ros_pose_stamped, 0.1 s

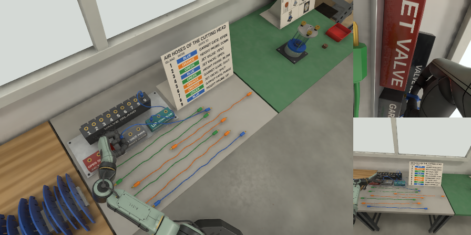R 785 142 66, 33 -86 -39, 94 29 17, 0, tips 22 42 128, 24 69 130, 8 54 76, -13 51 68. Base. Camera 384 187 948, 36 -30 -88, -52 -85 7
pose: {position: {x: 0.7854, y: 0.1422, z: 0.0658}, orientation: {x: 0.532, y: 0.640, z: -0.269, w: 0.484}}
gripper: {position: 0.0000}
thumb: {thumb_x: 0.0221, thumb_y: 0.0422, thumb_z: 0.1284}
index: {index_x: 0.0244, index_y: 0.0688, index_z: 0.1303}
middle: {middle_x: 0.0083, middle_y: 0.0535, middle_z: 0.0757}
ring: {ring_x: -0.0134, ring_y: 0.0514, ring_z: 0.0677}
base: {forward: 0.0000, left: 0.0000, turn_left: 0.000}

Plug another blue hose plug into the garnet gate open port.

pose: {position: {x: 0.7855, y: 0.1413, z: 0.0657}, orientation: {x: 0.532, y: 0.641, z: -0.270, w: 0.484}}
thumb: {thumb_x: 0.0221, thumb_y: 0.0413, thumb_z: 0.1284}
index: {index_x: 0.0244, index_y: 0.0688, index_z: 0.1313}
middle: {middle_x: 0.0083, middle_y: 0.0541, middle_z: 0.0760}
ring: {ring_x: -0.0134, ring_y: 0.0516, ring_z: 0.0684}
